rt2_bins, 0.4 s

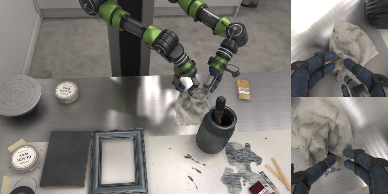R 431 213 57, 10 17 -98, -49 -85 -20, 13, tips 0 -15 145, 12 14 146, -12 14 146. L 457 297 83, 26 -18 -95, 67 -68 31, 13, tips 0 16 145, 12 -15 147, -12 -15 147. Camera 1099 -40 929, -59 8 -81, 8 100 4

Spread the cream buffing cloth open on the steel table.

0 128 128 128 128 128 128 228 128 128 128 128 128 128 128 128 128 107 135 120 133 141 112 226 128 128 128 128 128 128 128 128 128
